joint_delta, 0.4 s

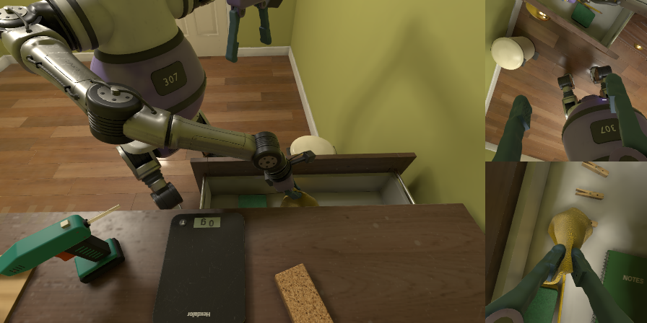R joints 79 -2 -110 45 -86 41 4, 656 44 127, 33 33 -89, 70 -71 0, 4. L joints 115 24 -90 96 -66 98 -107, 438 81 470, 0 0 -100, 0 -100 0, 100. Torso joints 158. Camera 805 -308 710, -46 44 -77, 71 70 -3

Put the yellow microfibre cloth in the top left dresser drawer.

R421486489443485444466498
